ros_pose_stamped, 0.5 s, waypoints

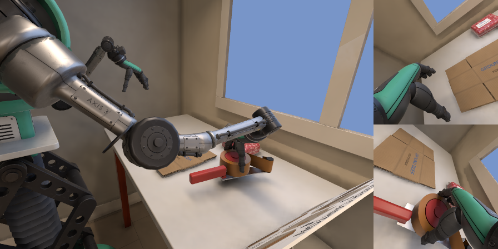R 558 -302 82, 3 6 -100, 44 90 7, 96, tips 16 -11 123, 21 108 123, 4 107 125, -13 103 122, -28 101 104. L 440 214 283, 0 0 -100, -100 0 0, 96, tips 15 12 123, 21 -106 124, 4 -106 125, -13 -107 122, -28 -104 102. Base. Camera 39 -647 435, 61 72 -34, 77 -64 1
right_pose: {position: {x: 0.5580, y: -0.3023, z: 0.0824}, orientation: {x: 0.225, y: 0.974, z: 0.035, w: 0.007}}
right_gripper: {position: 0.0960}
right_thumb: {thumb_x: 0.0161, thumb_y: -0.0107, thumb_z: 0.1230}
right_index: {index_x: 0.0213, index_y: 0.1082, index_z: 0.1227}
right_middle: {middle_x: 0.0038, middle_y: 0.1070, middle_z: 0.1253}
right_ring: {ring_x: -0.0125, ring_y: 0.1026, ring_z: 0.1224}
right_little: {little_x: -0.0277, little_y: 0.1008, little_z: 0.1042}
left_pose: {position: {x: 0.4404, y: 0.2145, z: 0.2828}, orientation: {x: 0.707, y: -0.707, z: -0.001, w: 0.001}}
left_gripper: {position: 0.0960}
left_thumb: {thumb_x: 0.0150, thumb_y: 0.0120, thumb_z: 0.1231}
left_index: {index_x: 0.0211, index_y: -0.1057, index_z: 0.1242}
left_middle: {middle_x: 0.0040, middle_y: -0.1062, middle_z: 0.1253}
left_ring: {ring_x: -0.0126, ring_y: -0.1069, ring_z: 0.1215}
left_little: {little_x: -0.0282, little_y: -0.1044, little_z: 0.1022}
base: {forward: 0.0000, left: 0.0000, turn_left: 0.000}

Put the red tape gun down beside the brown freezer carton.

right_pose: {position: {x: 0.5577, y: -0.3025, z: 0.0488}, orientation: {x: 0.225, y: 0.974, z: 0.033, w: 0.007}}
right_gripper: {position: 0.0884}
right_thumb: {thumb_x: 0.0130, thumb_y: 0.0143, thumb_z: 0.1249}
right_index: {index_x: 0.0185, index_y: 0.0854, index_z: 0.1276}
right_middle: {middle_x: 0.0059, middle_y: 0.0832, middle_z: 0.1261}
right_ring: {ring_x: -0.0115, ring_y: 0.0948, ring_z: 0.1238}
right_little: {little_x: -0.0278, little_y: 0.1009, little_z: 0.1042}
left_pose: {position: {x: 0.4401, y: 0.2145, z: 0.2832}, orientation: {x: 0.707, y: -0.707, z: -0.001, w: 0.001}}
